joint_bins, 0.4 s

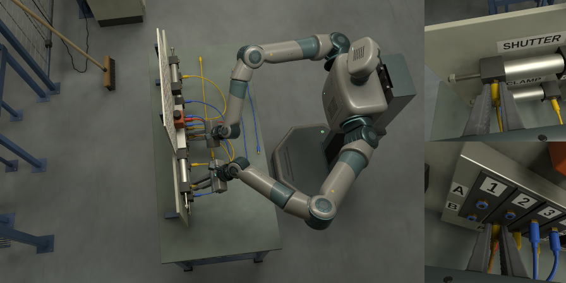R joints 106 -5 -125 78 -117 72 -95, 791 32 979, 71 -26 -66, 0 -93 37, 14. L joints 120 48 -117 99 -110 54 -121, 789 330 1135, 71 0 -70, 0 -100 0, 14. Torso joints 696. Base. Camera 706 783 2715, -1 -38 -93, -99 11 -4

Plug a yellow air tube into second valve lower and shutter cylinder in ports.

130 129 128 132 128 130 129 59 130 130 129 133 127 130 131 59 128 129 128 128
